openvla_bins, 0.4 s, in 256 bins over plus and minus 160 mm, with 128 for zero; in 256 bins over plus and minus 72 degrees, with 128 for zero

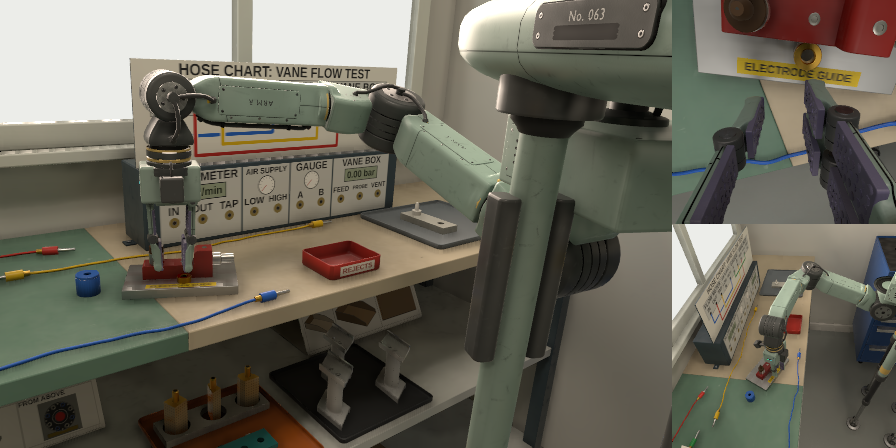R -253 51 856, -6 95 30, 94 -5 34, 29. Base. Camera 392, 5 -95 -30

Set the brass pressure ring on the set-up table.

133 126 139 126 154 136 62 128 128 128
